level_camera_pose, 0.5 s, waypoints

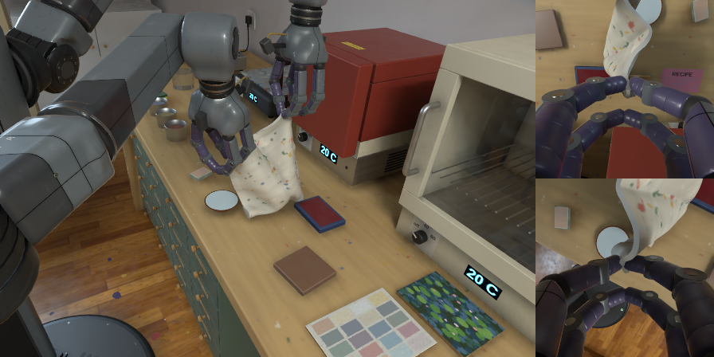R -70 406 661, 3 97 25, 84 12 -54, 0, tips 21 -10 174, 22 7 172, -22 6 172, -22 -7 172. L 70 328 754, -5 100 -2, -50 0 87, 0, tips 21 12 174, 22 -7 172, -22 -7 171, -22 6 171. Camera 568, 3 56 83, 100 -5 0
R482602415503597525584512446000t500500500i500500500m500500500r500500500 L517582438495600498450500587000t500500500i500500500m500500500r500500500

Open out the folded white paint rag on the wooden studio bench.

R473587413504599511563506423000t501523488i500469481m500469482r500531481 L517580439495600498450500587000t501477487i500530481m500529483r500471483
